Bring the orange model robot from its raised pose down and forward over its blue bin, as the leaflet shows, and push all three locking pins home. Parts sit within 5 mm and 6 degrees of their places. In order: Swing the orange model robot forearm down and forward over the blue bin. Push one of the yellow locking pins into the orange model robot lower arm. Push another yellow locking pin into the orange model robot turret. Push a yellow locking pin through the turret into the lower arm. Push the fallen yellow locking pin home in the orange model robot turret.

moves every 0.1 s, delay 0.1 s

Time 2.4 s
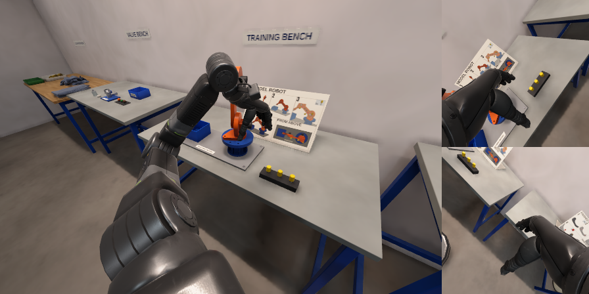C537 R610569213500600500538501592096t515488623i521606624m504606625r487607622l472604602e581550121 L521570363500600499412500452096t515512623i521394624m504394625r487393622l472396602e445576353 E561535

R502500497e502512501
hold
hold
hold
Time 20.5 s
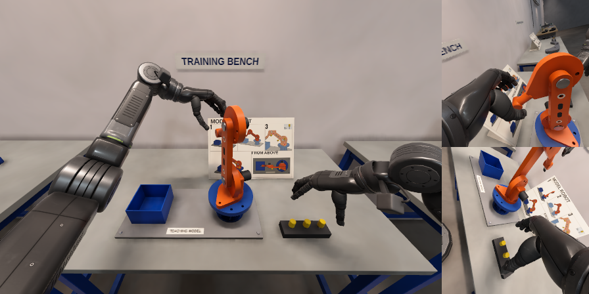C533 R565593321500600499429501571096t515488623i521606624m504606625r487607622l472604602e627586256 L496553373549585481422533447062t515492624i521415626m504414625r488414622l472412609e433560308 E500529

L505508497
L507512496i500504500m500505500r500505500l500504500
L507513496t500496500i500505500m500504500r500504500l500503500
L507513495i500502500m500501500
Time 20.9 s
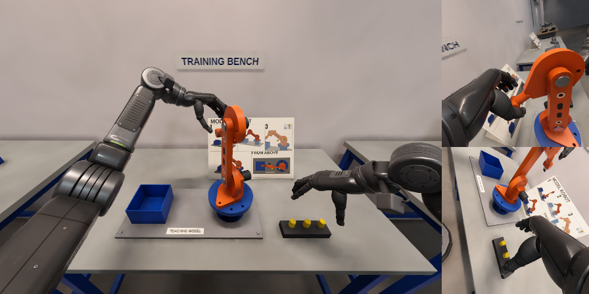C533 R565593321500600499429501571096t515488623i521606624m504606625r487607622l472604602e627586256 L498557372549585481422533447052t515487625i521420626m504420625r488420622l473418609e433564308 E500529

L507513496t501487498i500507499m500504499
L506511496t500499500i500501500m500501500
L505510497t500492499i500506500m500504500
L503506498t499505500i500498500m500499500
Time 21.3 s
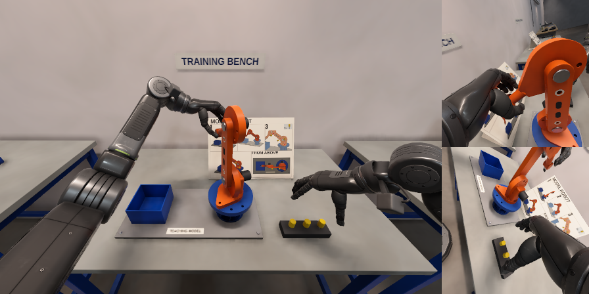C533 R565593321500600499429501571096t515488623i521606624m504606625r487607622l472604602e627586256 L501562371549585481422533447042t516480624i521424625m504423625r488421622l473420609e433569307 E500529

Lt499504500m500499500
hold
hold
hold
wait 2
